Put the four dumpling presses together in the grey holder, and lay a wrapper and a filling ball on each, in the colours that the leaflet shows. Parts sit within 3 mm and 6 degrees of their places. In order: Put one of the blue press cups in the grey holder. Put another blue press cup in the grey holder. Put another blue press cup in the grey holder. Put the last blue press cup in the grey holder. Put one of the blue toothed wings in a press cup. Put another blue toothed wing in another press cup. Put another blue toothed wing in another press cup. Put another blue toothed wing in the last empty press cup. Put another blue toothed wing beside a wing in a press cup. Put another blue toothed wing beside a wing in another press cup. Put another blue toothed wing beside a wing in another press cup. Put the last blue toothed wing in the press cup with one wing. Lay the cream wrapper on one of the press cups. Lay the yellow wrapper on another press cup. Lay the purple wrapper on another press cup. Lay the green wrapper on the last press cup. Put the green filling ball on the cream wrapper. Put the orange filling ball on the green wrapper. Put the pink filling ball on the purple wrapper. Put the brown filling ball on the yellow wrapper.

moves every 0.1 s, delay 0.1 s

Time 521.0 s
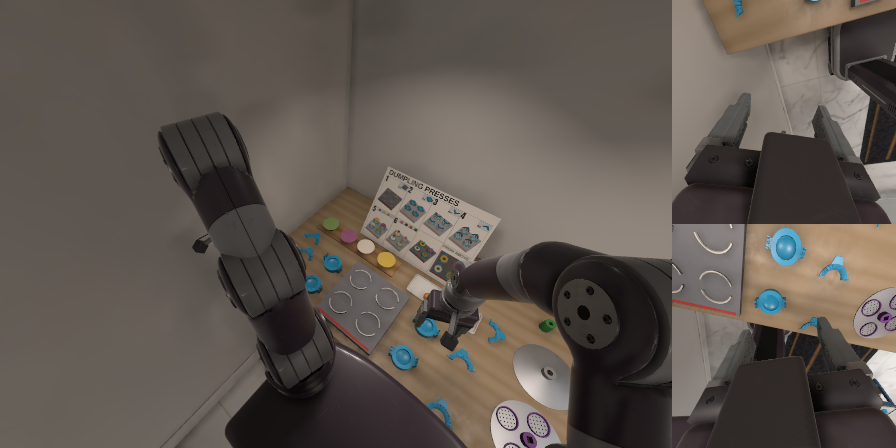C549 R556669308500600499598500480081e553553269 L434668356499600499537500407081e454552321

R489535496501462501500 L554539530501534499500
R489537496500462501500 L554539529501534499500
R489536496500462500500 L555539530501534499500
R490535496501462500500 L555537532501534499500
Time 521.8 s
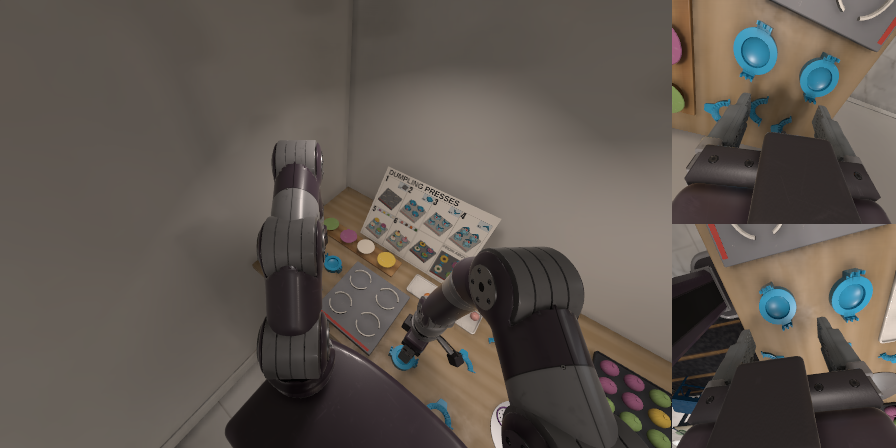C549 R546699305500600499563501578081e548573286 L479700382499600499445499417081e477578350

R494526497501484500500 L530525516501518498500
R496519497501491500500 L518519509501511499500
R499510498 L508509504
R500502499500499500500
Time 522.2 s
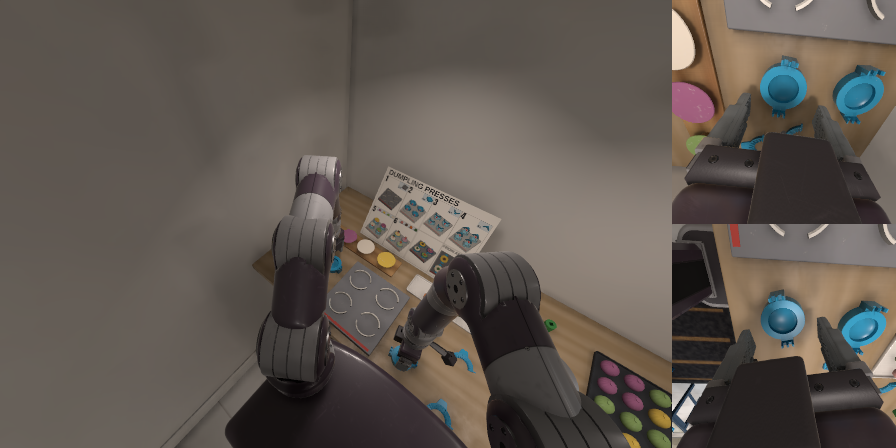C549 R544710304500600500544500590081e545583290 L490710388499600499427499432081e486590356

R500499498
L500499499
hold
hold
hold
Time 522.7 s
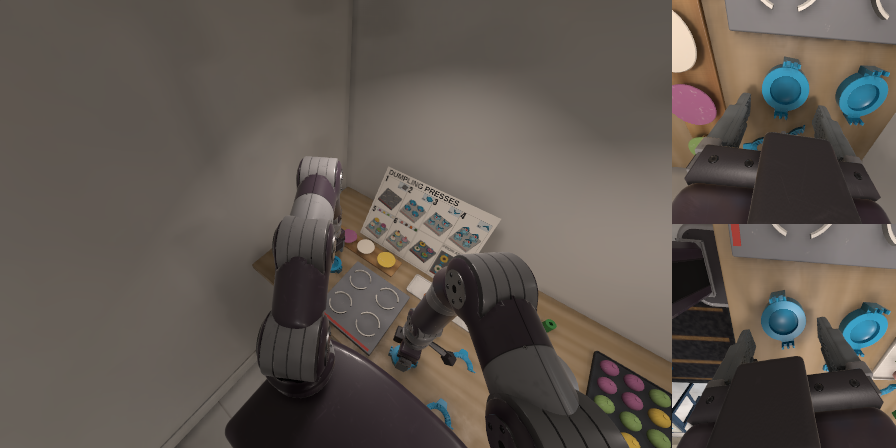C549 R544710304500600499544500590081e545584291 L490710389500600499427500432081e486591356

R501498498 L500498498
hold
R500499499
hold
hold
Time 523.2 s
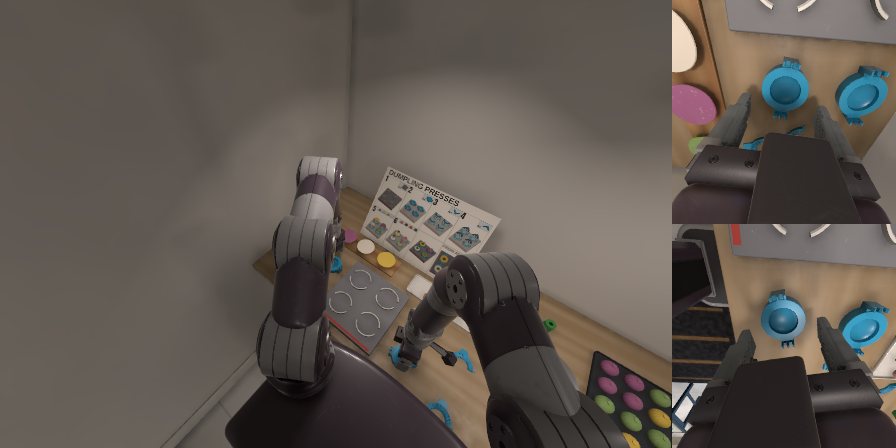C549 R544709304500600499544500590081e545584291 L490710388500600500427500432081e486591356

R502514497
R503528496501499500500
R502527496
R501517497
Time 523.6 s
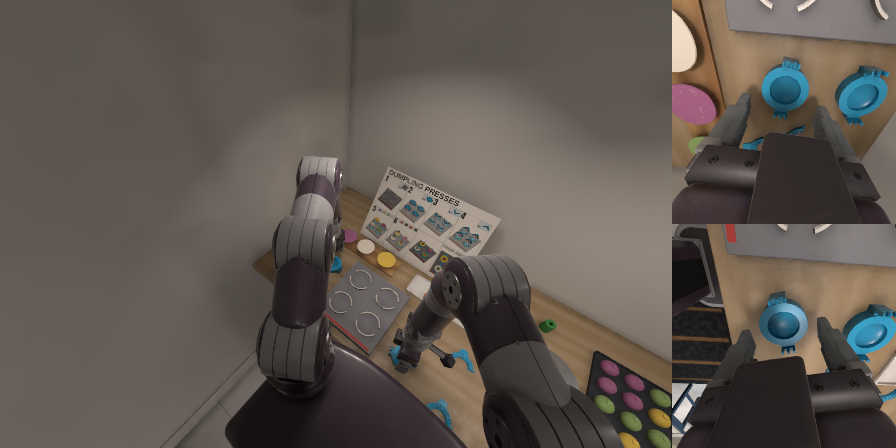C549 R545715304500600500543500590081e545589293 L490710388500600500427500432081e486591356

R500508498
R500504498500500500475
hold
R500500499
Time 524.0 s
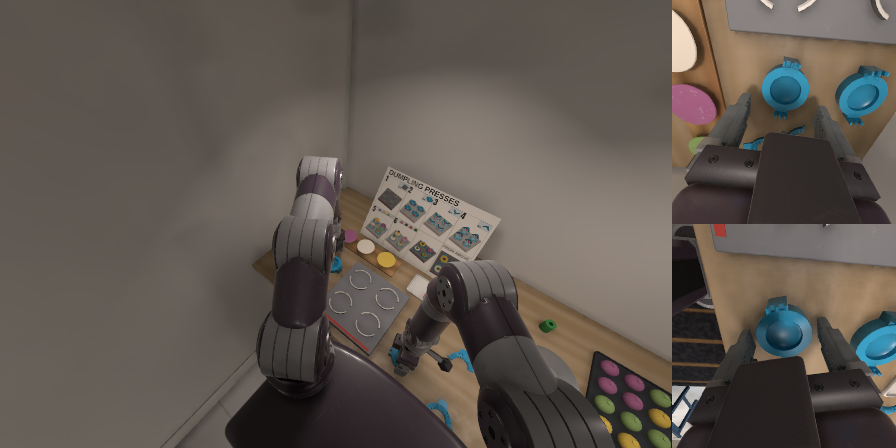C549 R545721303500600500543500590072e545594294 L490710388500600500427500432081e486591356

hold
R500498499
R500490499 L500497498
R500480499 L500495498
R499470502
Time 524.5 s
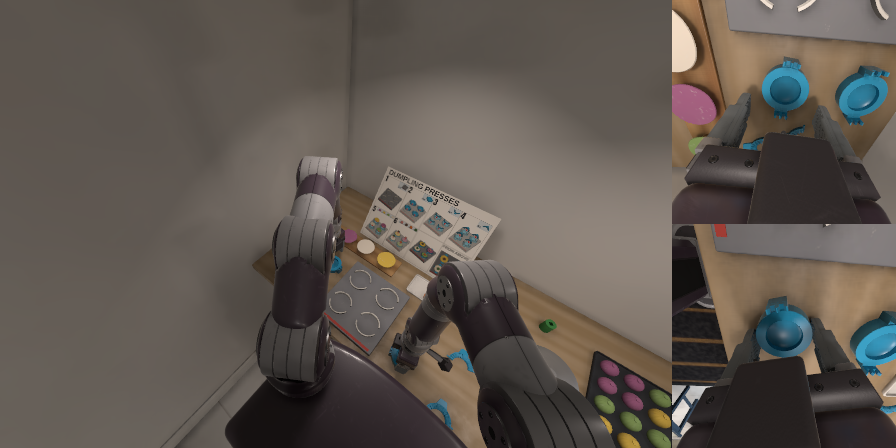C549 R545719303500600500543500590067e545593294 L490710388500600499427500432081e486591356

R499466507500502500500 L500497498501501500500
R497471520500504500500
R495481533500505500500 L500498499
R493491546500507500500
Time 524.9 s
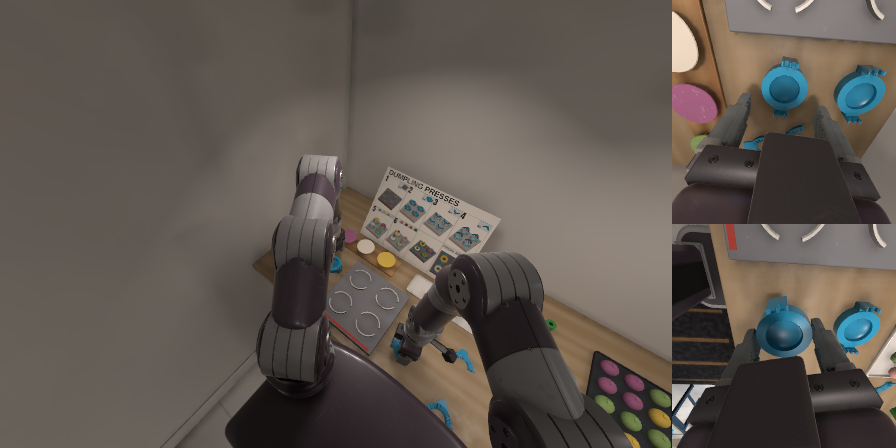C549 R544707308500600500546500589067e545582290 L490709388500600500426500432081e486590356

R492496554500509500500
R491498557501509500500
R490498557501509500500
R490498552501508500500
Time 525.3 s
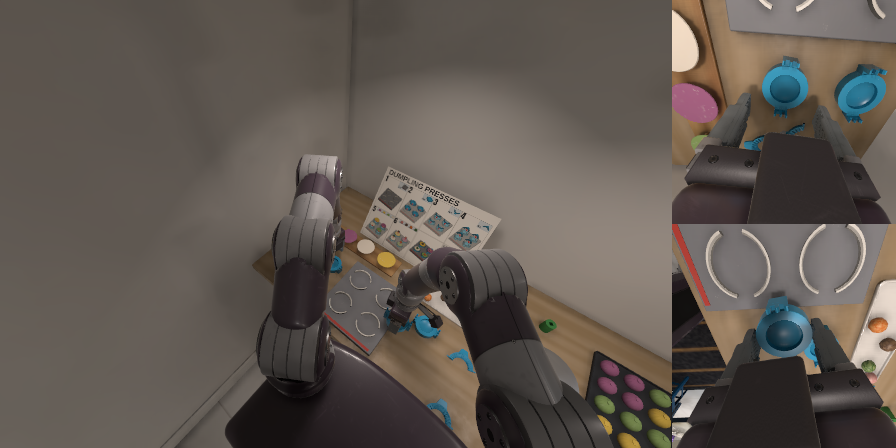C549 R541705329500600499556501583067e544587294 L490709388500600500426500432081e486589355

R491498546502507501500
R494500532502505501500
R497502517501503500500
R499502506
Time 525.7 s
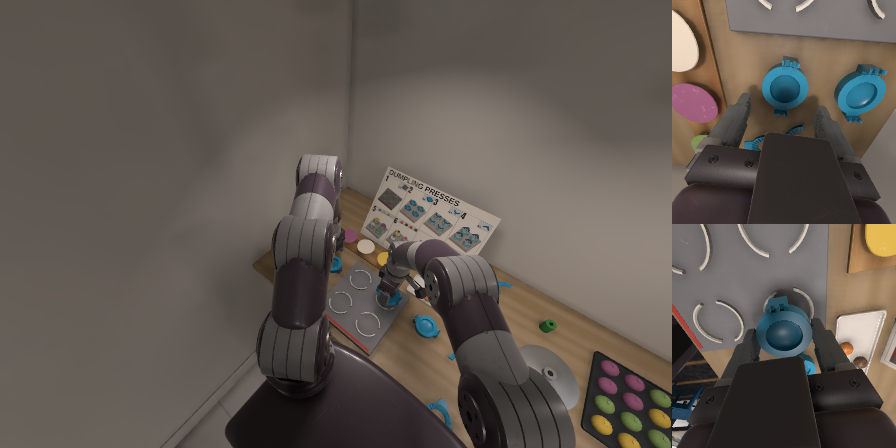C549 R538704348500600499564501577067e542598299 L490709388500600500426500432081e486589355

R499500501
hold
hold
R503503498 L501501497
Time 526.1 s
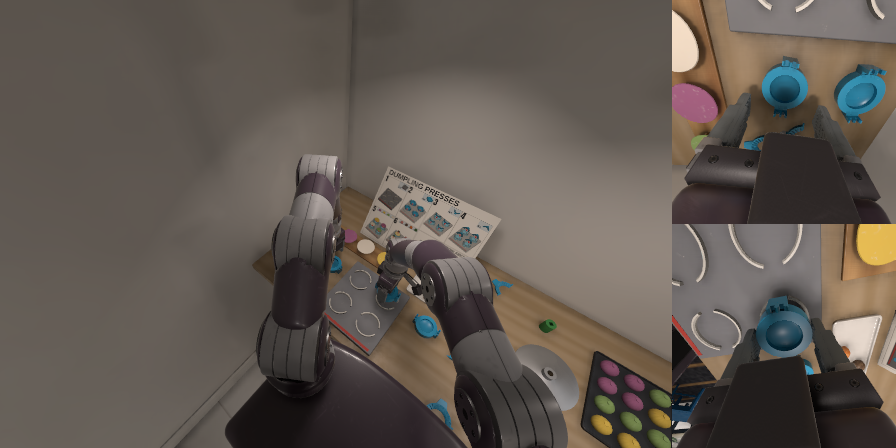C549 R537705350500600500564500576067e542600299 L490709388500600500426500432081e486589355

R504508496501500500500 L503504496
R504514496503501498500 L503508495
R502516496505501496500 L502511496500499500500
R500514497506500495500 L502515497
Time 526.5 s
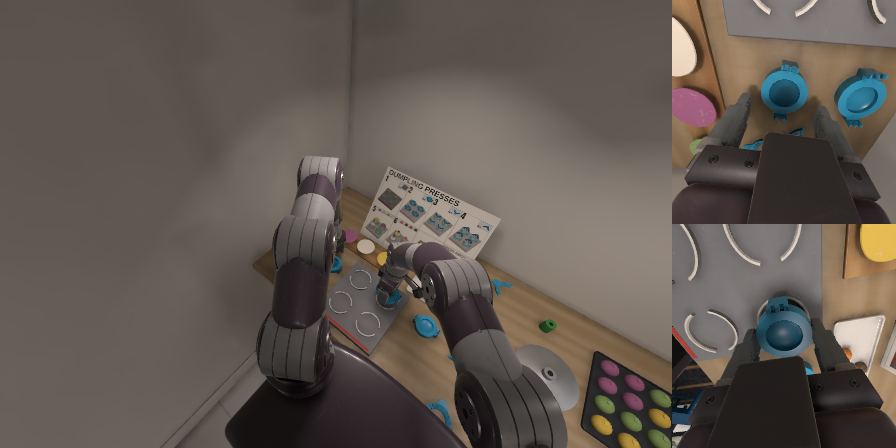C549 R538708349501600502565498576067e542601299 L491711387500600500426500432081e487591356

R499509498506500495500 L501517497
R498505498504500497500 L501513498
R499503497 L500509498
R500502498498500502500 L501506499
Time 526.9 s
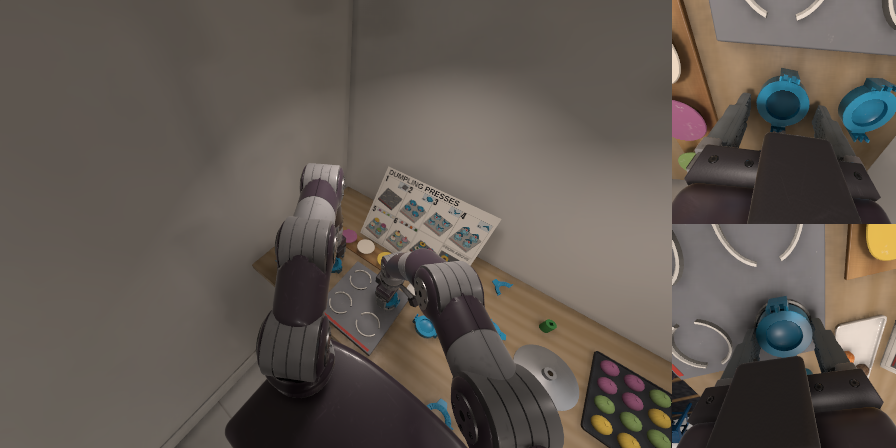C549 R538713349507599509565489575067e540603299 L491718386500600500427500432081e487597357

R500502499495500505500 L501505499
R501502500494500505500 L501503499
R501502500495500505500
L500500499
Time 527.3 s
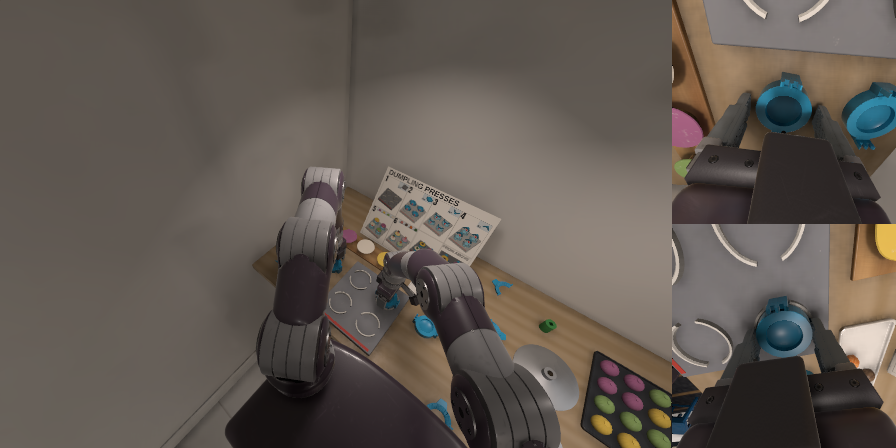C549 R538715349502600503565496576067e541606300 L491720386500600500427500432081e487599358

hold
hold
R500499499500500500514 L500499499500500500475
hold
